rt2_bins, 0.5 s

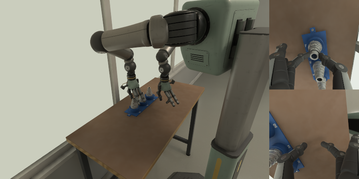R 347 -26 86, -2 0 -100, -100 0 2, 38, tips 0 -29 145, 23 101 131, 0 27 147, -23 102 129. L 486 134 108, -5 -2 -100, 100 1 -5, 20, tips 0 20 144, 23 -81 144, 0 -18 146, -23 -84 143. Base. Camera -272 716 645, 71 -55 -44, -63 -77 -5

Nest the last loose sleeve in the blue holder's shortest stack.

0 128 128 128 128 128 128 178 128 128 128 128 128 128 128 128 128 128 128 128 127 128 127 128 128 128 210 128 136 131 128 128 128 128 116 132 128 131 130 128 128 128
